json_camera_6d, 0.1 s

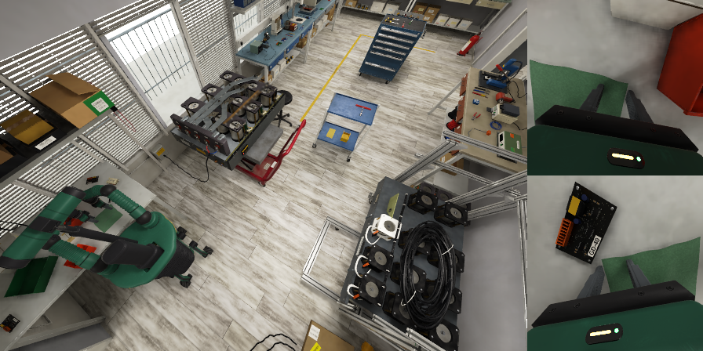R -1444 292 1641, 3 48 88, 84 47 -28, 50. L -1524 400 1584, 3 48 88, -84 -47 28, 49. Base. Camera 2426, -2 -48 -88
{"right": {"position": [-1.444, 0.292, 1.641], "rotation": [0.549, -0.739, 0.391, 0.836, 0.470, -0.284], "gripper": 0.050}, "left": {"position": [-1.524, 0.400, 1.584], "rotation": [-0.548, 0.740, -0.390, -0.836, -0.470, 0.283], "gripper": 0.049}, "base": [0.000, 0.000, 0.000]}

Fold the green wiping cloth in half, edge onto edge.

{"right": {"position": [-1.441, 0.296, 1.643], "rotation": [0.549, -0.736, 0.397, 0.836, 0.473, -0.279], "gripper": 0.042}, "left": {"position": [-1.521, 0.403, 1.587], "rotation": [-0.548, 0.740, -0.390, -0.836, -0.470, 0.283], "gripper": 0.041}, "base": [0.000, 0.000, 0.000]}
